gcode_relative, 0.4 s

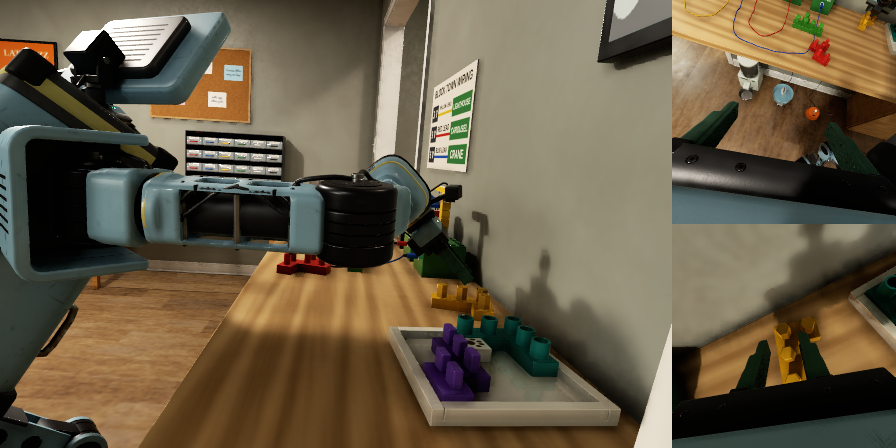R 634 -485 69, 37 -60 -71, -85 -52 0, 37. L 318 251 263, 56 -46 -69, -64 -77 0, 110. Base. Camera -71 -847 269, 70 70 -16, 71 -70 6

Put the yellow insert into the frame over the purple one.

T1 G91 G1 X-1.1 Y1.2 Z-11.9 A0.0 B0.0 C0.9 S37.0
